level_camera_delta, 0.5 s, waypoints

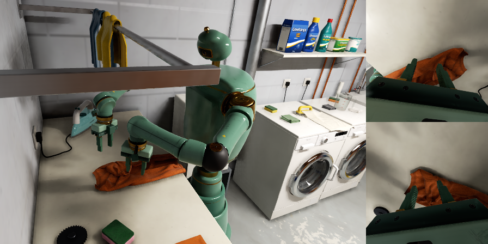R -301 616 949, -2 100 -6, 49 7 87, 50. L -137 619 797, -7 99 9, -98 -8 17, 50. Base. Camera 1638, 4 44 90, 100 -9 0

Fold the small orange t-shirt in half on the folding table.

R471501473499568492500 L367499488496433492500 B500500500
